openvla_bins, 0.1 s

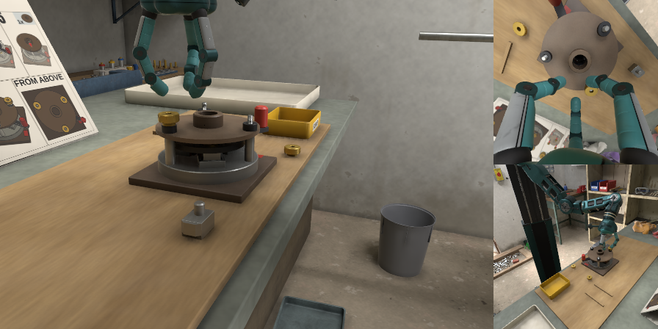R -91 -114 580, -2 94 34, -22 33 -92, 38, tips 0 -27 153, 24 14 153, -24 14 153. Base. Camera 237, 2 -94 -34

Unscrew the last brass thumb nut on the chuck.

125 132 121 127 132 130 66 128 128 128 128 128 128 128 128 128 128 128 128
